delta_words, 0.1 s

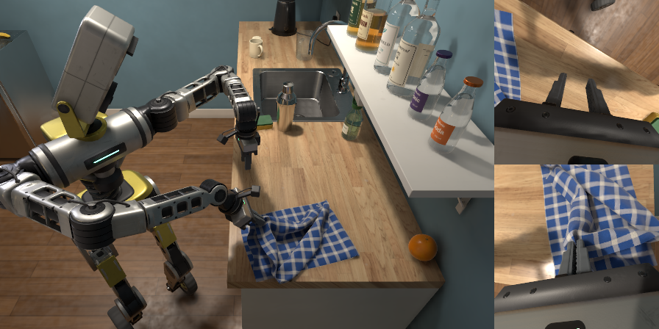R 39 790 610, 61 77 17, 27 -1 -96, 3. L -3 754 831, 0 100 0, -27 0 96, 35. Camera 1775, 0 68 74, 100 0 0

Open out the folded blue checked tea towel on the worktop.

R left 18 down 18 away 24 tipnear 1 tipleft 3 close 3 L near 1 tipaway 0
